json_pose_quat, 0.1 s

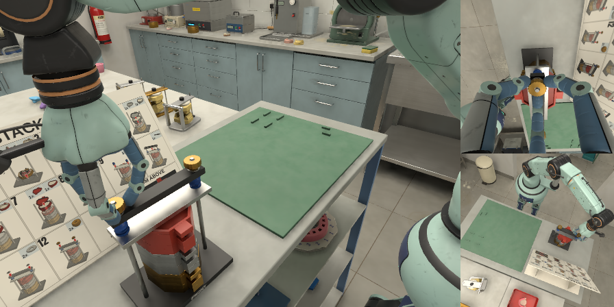R 365 490 224, 0 0 -100, 83 -56 0, 24, tips 0 -20 146, 18 10 146, -16 10 146. Base. Camera 49 588 476, 59 -61 -53, -74 -67 -5
{"arm": {"position": [0.365, 0.490, 0.224], "rotation": [0.000, 0.882, 0.471, -0.002], "gripper": 0.024, "thumb": [0.000, -0.020, 0.146], "index": [0.018, 0.010, 0.146], "middle": [-0.016, 0.010, 0.146]}, "base": [0.000, 0.000, 0.000]}

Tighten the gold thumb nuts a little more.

{"arm": {"rotation": [0.000, 0.896, 0.444, -0.002], "gripper": 0.008, "thumb": [0.000, -0.006, 0.140], "index": [0.000, 0.001, 0.137], "middle": [-0.001, 0.001, 0.137]}}
